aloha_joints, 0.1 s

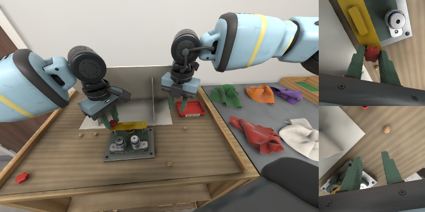R joints 148 41 -110 108 -69 84 107, 480 -195 1002, 0 0 -100, -71 -70 0, 34. L joints 123 18 -82 90 94 -99 -67, 510 43 977, 0 0 -100, -64 77 0, 26. Torso joints 379. Base. Camera 203 -28 1289, 71 -25 -66, -33 -94 0
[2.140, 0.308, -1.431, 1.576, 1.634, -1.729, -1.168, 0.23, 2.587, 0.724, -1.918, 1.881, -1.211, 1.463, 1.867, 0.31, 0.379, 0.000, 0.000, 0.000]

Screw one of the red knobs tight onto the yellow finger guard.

[2.129, 0.303, -1.413, 1.574, 1.624, -1.744, -1.678, 0.00, 2.587, 0.725, -1.918, 1.882, -1.211, 1.462, 1.868, 0.31, 0.380, 0.000, 0.000, 0.000]
